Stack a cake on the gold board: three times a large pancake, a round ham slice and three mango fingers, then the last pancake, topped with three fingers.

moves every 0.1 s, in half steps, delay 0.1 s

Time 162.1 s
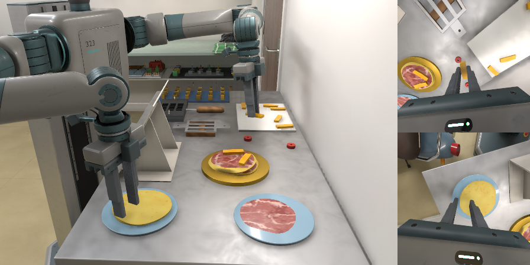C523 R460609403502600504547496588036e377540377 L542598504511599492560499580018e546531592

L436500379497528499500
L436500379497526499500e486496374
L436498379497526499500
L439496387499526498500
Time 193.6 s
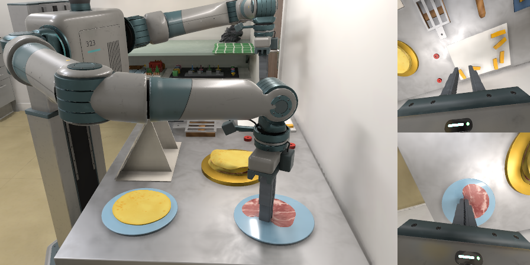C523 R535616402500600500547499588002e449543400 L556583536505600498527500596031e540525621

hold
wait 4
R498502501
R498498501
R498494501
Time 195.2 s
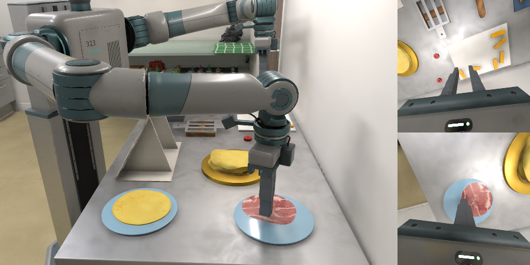C523 R535613402500600500547500588000e449541400 L557583536505600498527500596031e540525621

hold
R496500500500500500517
R493504499
R492508497
R491512495
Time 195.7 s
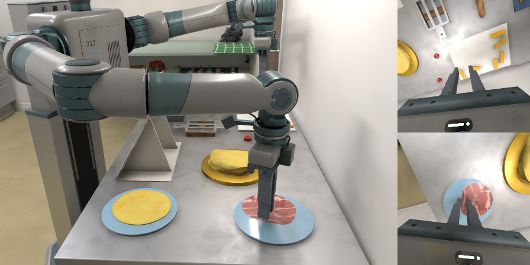C523 R535613402500600500547500588017e449541400 L557583536505600498527500596031e540525621

R491512495
R494512496
R495510498
R497508499
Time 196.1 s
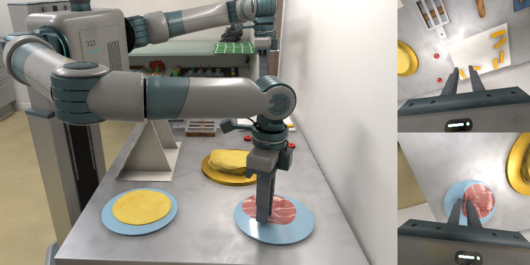C523 R534615401500600500547500588017e448542399 L556583536505600498527500596031e540525621

R498506501
R498504501
hold
hold
R497504499
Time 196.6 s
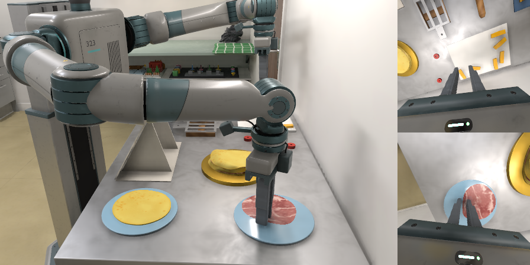C523 R534616401500600500547499588017e448543399 L556583536505600498527500596031e540525621

R496504495
R494504492
R492502486
R490502480
R488502477
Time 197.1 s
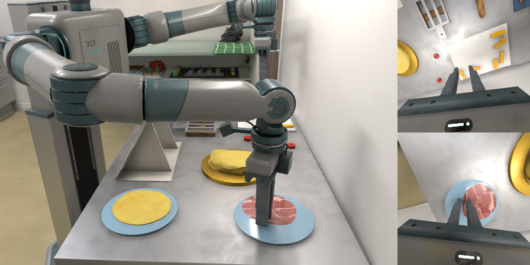C523 R533616400500600501547499588017e448543399 L557583536505600498527500596031e540525621

R489504474
R489504474
R489504474
R489504474
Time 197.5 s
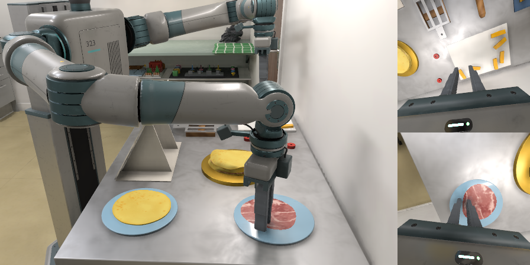C523 R532616396500600501547499588017e447543398 L556583536505600498527500596031e540525621

R489504474
R487504475
R487504475
R487504475
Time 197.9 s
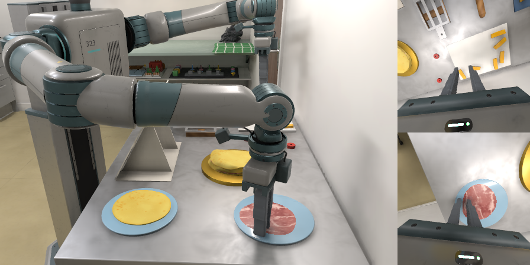C523 R531616392500600501547499588017e446543397 L556583536505600498527500596031e540525621

R489504474
R489504474
R489504474
R488502477
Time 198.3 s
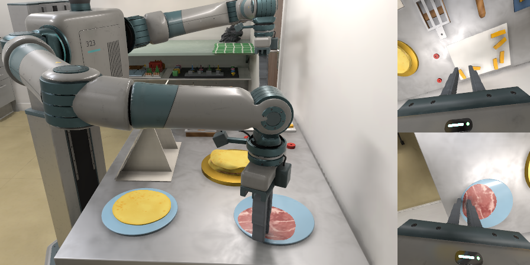C523 R530616388500600501547499588017e445543396 L556583536505600498527500596031e540525621

R490502480
R492502486
R494502492
hold
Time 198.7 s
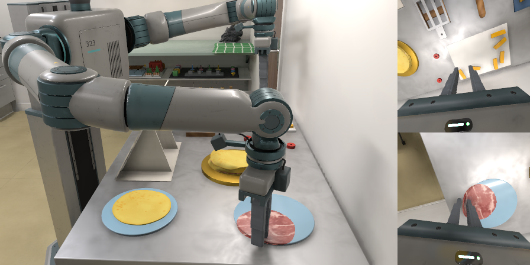C523 R529616385500600501547499588017e444543396 L556583536505600498527500596031e540525621

hold
R496502500
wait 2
R496504500500500500500
R497504499504500498500
R497504497507500497500
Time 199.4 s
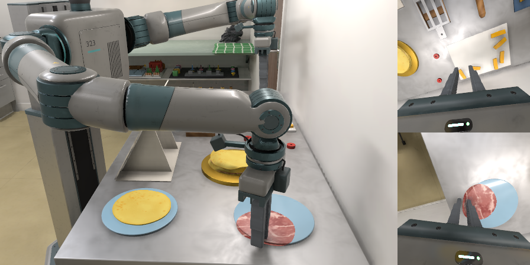C523 R529616385501600501547499588017e443543396 L556583536505600498527500596031e540525621

R496504495510500494500
R494504496516500491500
R494504496518500490500
R494504496521500489500
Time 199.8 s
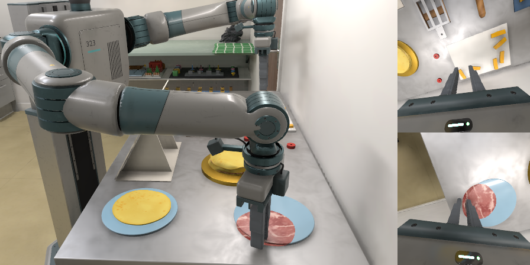C523 R529617384504600507547492588017e442544395 L556583536505600498527500596031e540525621

R496504495521500489500
R497504497521500489500
R497504499521500489500
R497504499520500490500
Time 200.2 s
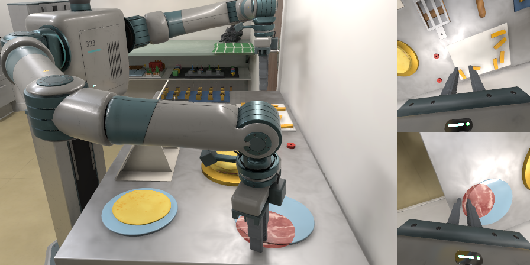C523 R528617384510598520546478586017e439547393 L556583536505600498527500596031e540525621

R498502501518500490500
R496502502514500492500
R497502503510500494500
R497502503
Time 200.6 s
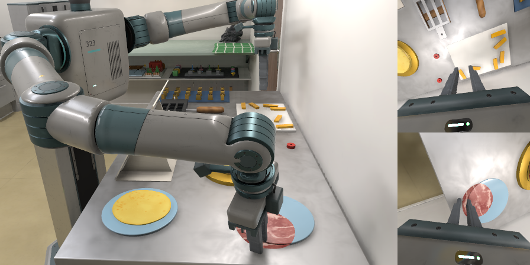C523 R528617383514595527544469584017e437549392 L556583536505600498527500596031e540525621

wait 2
R498502505
R499502507
R499502509
R500502511
hold
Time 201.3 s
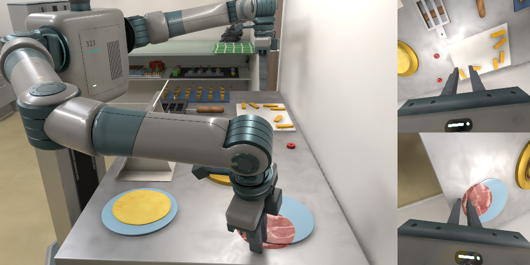C523 R528617383515595528544468584018e437550392 L556583536505600498527500596031e540525621

hold
hold
R501502508501500502500
R500502506499500503500
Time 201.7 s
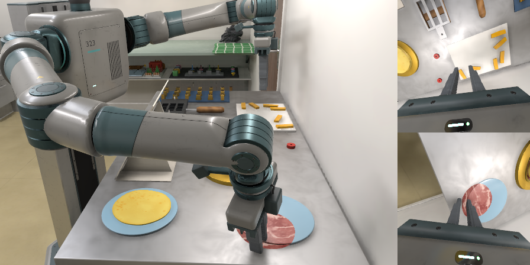C523 R528617384515595528544468584018e437550392 L556583536505600498527500596031e540525621

R500500506497500503500
R500500506496500502500
hold
hold
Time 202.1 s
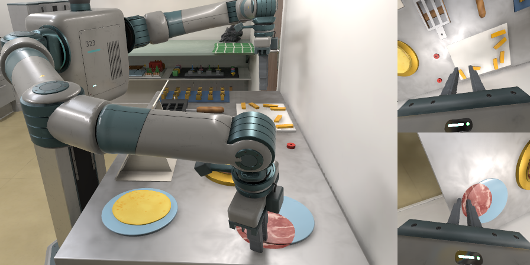C523 R529617384514595526545470584017e438549392 L556583536505600498527500596031e540525621

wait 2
R500500504
R500500506
R501500508
R502500510
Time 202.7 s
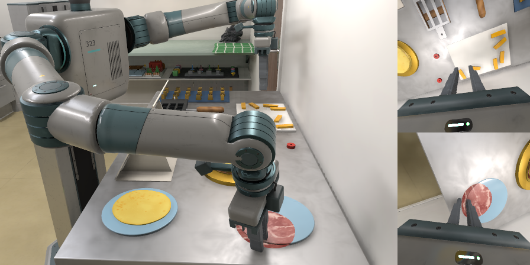C523 R529617384514595526545470584017e438549392 L556583536505600498527500596031e540525621

R501502508502500499500
R499502507504500498500
R497502503507500497500
hold
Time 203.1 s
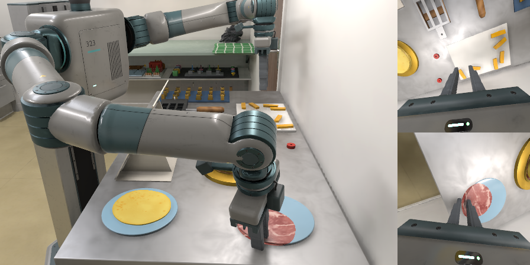C523 R529617385514595528544469584017e438549392 L556583536505600498527500596031e540525621

hold
hold
hold
R498500501500500500497
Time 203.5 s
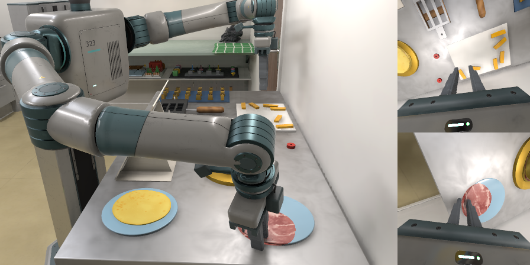C523 R529617385515594530544467583017e437550392 L556583536505600498527500596031e540525621

hold
R499502503500500500497
hold
R496502502498500501497
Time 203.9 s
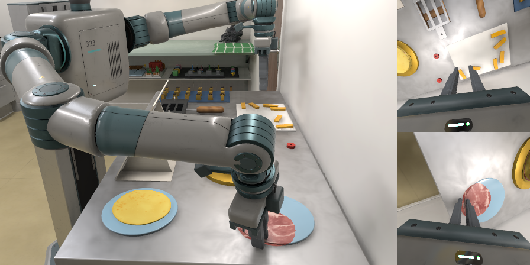C523 R529617385515594530544466583012e437550392 L556583536505600498527500596031e540525621

hold
R496504502498500501497
hold
R498504501500500500497
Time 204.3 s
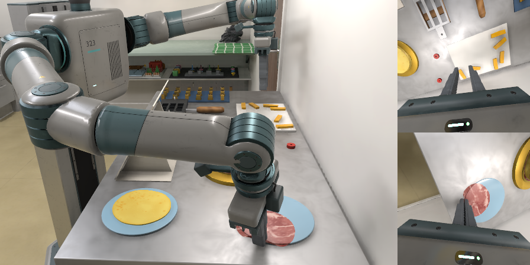C523 R529617385515594529544467583002e437550392 L556583536505600498527500596031e540525621

hold
hold
R499502503500500500506
hold
